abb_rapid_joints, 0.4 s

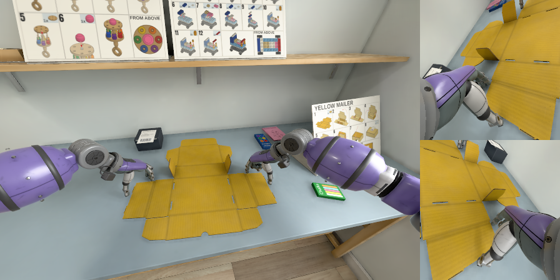R joints 85 54 -60 91 74 -62 -10, 558 -245 21, -11 -9 -99, 76 64 -14, 58, tips 15 -2 124, 15 97 125, 6 43 74, -10 40 66. L joints 102 56 -85 92 81 -52 -3, 559 229 22, -11 9 -99, -76 63 14, 85, tips 15 2 124, 21 -96 126, 4 -99 125, -12 -97 122. Torso joints 363. Base. Head -6 35. Camera 193 -9 479, 81 -8 -58, -10 -100 0
T_ROB_R: MoveAbsJ [85.2,54.4,-59.9,91.4,74.5,-61.6,-9.7], vmax, fine, tool0;
T_ROB_R: g_MoveTo 57.8;
T_ROB_R: Set_thumb [14.6,-2.5,124.2];
T_ROB_R: Set_index [15.0,97.3,125.1];
T_ROB_R: Set_middle [6.1,43.5,74.0];
T_ROB_R: Set_ring [-9.9,40.0,65.9];
T_ROB_L: MoveAbsJ [102.4,56.0,-84.6,92.4,80.6,-51.6,-3.5], vmax, fine, tool0;
T_ROB_L: g_MoveTo 85.3;
T_ROB_L: Set_thumb [15.0,2.4,124.3];
T_ROB_L: Set_index [21.3,-96.5,125.5];
T_ROB_L: Set_middle [3.8,-99.2,125.4];
T_ROB_L: Set_ring [-12.3,-97.2,121.6];
Set_torso [362.8];
Set_base [0.0,0.0,0.0];
Set_head [-5.6,35.5];

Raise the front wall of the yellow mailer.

T_ROB_R: MoveAbsJ [85.0,55.0,-60.0,92.5,74.3,-62.0,-9.1], vmax, fine, tool0;
T_ROB_R: g_MoveTo 55.4;
T_ROB_R: Set_thumb [15.3,-2.2,124.2];
T_ROB_R: Set_index [16.0,92.3,126.1];
T_ROB_R: Set_middle [6.2,43.3,73.3];
T_ROB_R: Set_ring [-9.9,40.6,65.5];
T_ROB_L: MoveAbsJ [102.5,56.4,-84.8,93.3,80.4,-52.2,-3.0], vmax, fine, tool0;
T_ROB_L: g_MoveTo 82.7;
T_ROB_L: Set_thumb [15.0,2.5,124.7];
T_ROB_L: Set_index [20.7,-96.2,125.6];
T_ROB_L: Set_middle [4.8,-93.2,125.4];
T_ROB_L: Set_ring [-12.3,-97.7,121.7];
Set_base [-12.1,0.0,0.0];
